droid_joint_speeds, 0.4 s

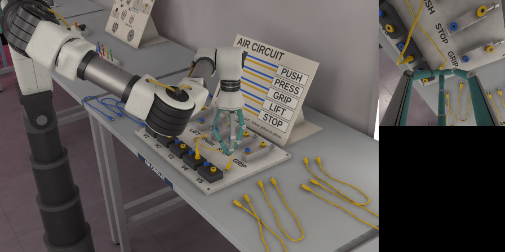R joints 53 45 -68 105 65 -98 102, 517 -252 69, -10 -10 -99, 68 -74 0, 0, tips 0 -8 197, 4 2 196, -6 3 197. Torso joints 519. Base. Camera -86 -1457 902, 32 82 -48, 91 -40 -7

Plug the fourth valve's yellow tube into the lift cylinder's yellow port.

[-0.07, -0.04, -0.09, -0.14, -0.07, 0.16, 0.02, 0.92, 0.000, -0.013, 0.006, 0.023, 0.013, 0.011, -0.020, 0.012, 0.010, -0.001, 0.000, 0.000, 0.000]
